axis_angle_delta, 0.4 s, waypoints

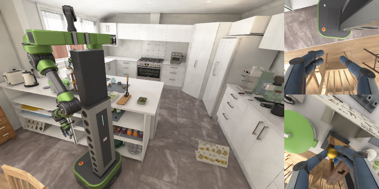R 759 -365 1228, 0 -1 -100, -63 -78 1, 16, tips 0 -17 144, 12 15 146, -12 17 146. L 37 219 840, 0 0 -100, -100 0 0, 40, tips 0 29 145, 12 -28 146, -12 -28 146. Base. Camera -915 584 1675, 44 -78 -44, -86 -51 4

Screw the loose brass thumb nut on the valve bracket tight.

right position: 0.0 0.1 -0.2; rotation: 0.01 -0.01 -1.00 48.2; gripper: 0.1; thumb: 0.0 2.0 -0.9; index: 0.0 -1.6 -0.7; middle: 0.0 -1.7 -0.7
left position: 0.0 0.0 0.0; gripper: 4.0; thumb: 0.0 0.0 0.0; index: 0.0 0.1 0.0; middle: 0.0 0.1 0.0
base: 0.0 0.0 0.0
